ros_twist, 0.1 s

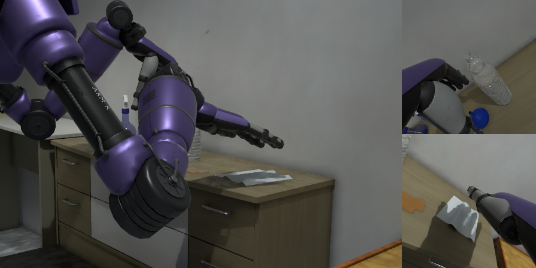R 672 -345 789, 21 -3 -98, 97 -11 21, 50, tips 98 182 130, 46 246 176, 8 269 178, -31 254 170, -70 218 146. L 758 84 952, 0 0 -100, -100 0 0, 168, tips 26 18 216, 37 -182 218, 7 -183 219, -22 -184 213, -49 -181 180. Camera -408 -1448 1123, 66 74 -14, 75 -66 2

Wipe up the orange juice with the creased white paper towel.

right_twist: {linear: {x: -0.046, y: 0.120, z: -0.095}, angular: {x: -0.02, y: -0.12, z: -0.01}}
right_gripper: {position: 0.050}
right_thumb: {thumb_x: 0.000, thumb_y: 0.000, thumb_z: 0.000}
right_index: {index_x: 0.000, index_y: 0.000, index_z: 0.000}
right_middle: {middle_x: 0.000, middle_y: 0.000, middle_z: 0.000}
right_ring: {ring_x: 0.000, ring_y: 0.000, ring_z: 0.000}
right_little: {little_x: 0.002, little_y: -0.011, little_z: 0.005}
left_twist: {linear: {x: 0.000, y: 0.000, z: 0.000}, angular: {x: 0.00, y: 0.00, z: 0.00}}
left_gripper: {position: 0.168}
left_thumb: {thumb_x: 0.000, thumb_y: 0.000, thumb_z: 0.000}
left_index: {index_x: 0.000, index_y: 0.000, index_z: 0.000}
left_middle: {middle_x: 0.000, middle_y: 0.000, middle_z: 0.000}
left_ring: {ring_x: 0.000, ring_y: 0.000, ring_z: 0.000}
left_little: {little_x: 0.000, little_y: 0.000, little_z: 0.000}
